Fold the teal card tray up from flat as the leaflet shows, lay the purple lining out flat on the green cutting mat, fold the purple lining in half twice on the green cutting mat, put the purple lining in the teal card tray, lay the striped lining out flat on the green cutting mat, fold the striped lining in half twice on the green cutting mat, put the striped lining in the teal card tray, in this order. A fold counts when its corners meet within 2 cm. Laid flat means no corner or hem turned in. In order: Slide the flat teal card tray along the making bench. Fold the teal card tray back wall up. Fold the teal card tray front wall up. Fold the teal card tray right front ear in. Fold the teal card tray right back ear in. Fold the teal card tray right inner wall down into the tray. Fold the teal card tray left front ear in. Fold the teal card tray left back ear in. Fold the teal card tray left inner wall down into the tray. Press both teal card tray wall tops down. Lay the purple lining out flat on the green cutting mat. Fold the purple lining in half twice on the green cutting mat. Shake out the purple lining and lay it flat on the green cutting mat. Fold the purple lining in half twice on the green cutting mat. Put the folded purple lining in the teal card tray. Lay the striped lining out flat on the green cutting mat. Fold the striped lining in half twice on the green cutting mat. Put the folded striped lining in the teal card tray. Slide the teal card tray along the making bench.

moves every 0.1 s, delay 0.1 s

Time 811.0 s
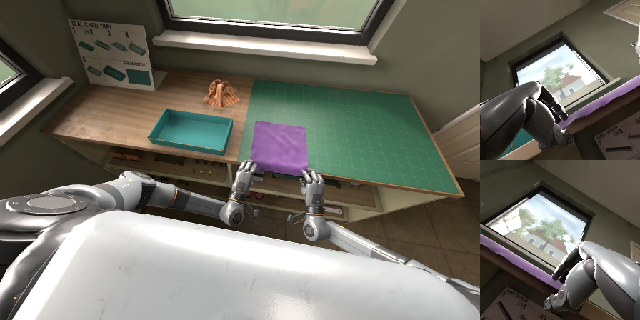C560 R569655321500533594506406533030t517504623i524549624m506554626r487550622e611600224 L515655329533533588495594467021t517486624i524451624m506446626r487449621e427610287 E510560

Rt500516500i500497499m500497498r500498499 Lt501486499i500502499m500504498r500502499
Rt501520499i499493498m500494497r500498499 Lt501482498i500505498m500505497r500504498
Rt501517498i499492497m500492497 Lt501484497i499508497m500507497r500503499
Rt501513498m500491497 Lm500507497
Rt500509499 Lm500507498r500503499
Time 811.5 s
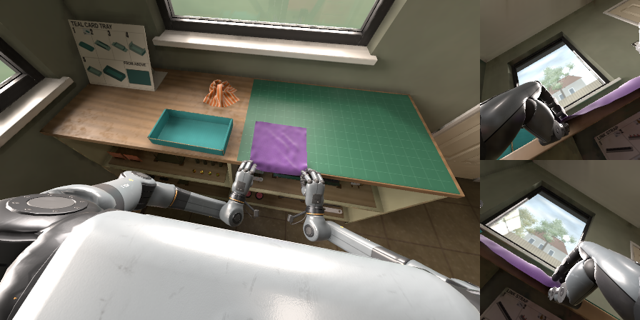C560 R569655321501533595506406533006t517525622i523545623m506552625r487549621e611600224 L515655330533533588494594467001t517469622i523455623m506448625r487450622e427610287 E510560

Rt500505499 Lt501493498m500507497
Rt500505499 Lm500508497
Rt500505499
Rt500505499
L500503502t500492498r500503499
R500502502t500506499 L500502502
R501501501 L500501502
R501501501 L500500502
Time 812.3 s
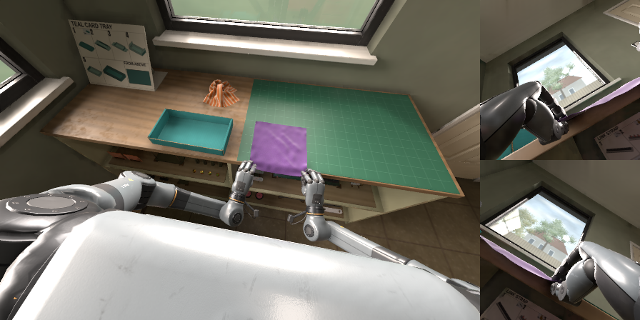C560 R569655321501533594506406533002t517529622i523544623m506551625r487548620e611600224 L515655330533533589494594467000t517469622i523455623m506449626r487451621e427609287 E510560

R501501501m500494498 L500500501
R500500501 L500500501r500502499
hold
Lt501494499i500503499m500505498
Lt500497500i500502500m500504499
